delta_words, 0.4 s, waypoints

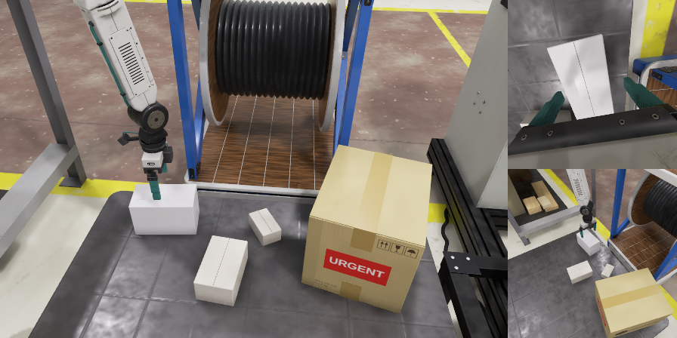R -265 745 895, 0 100 0, -2 -1 100, 110. Camera 1049, 0 62 79, 100 0 0

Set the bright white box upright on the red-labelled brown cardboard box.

R right 2 near 5 tipaway 0
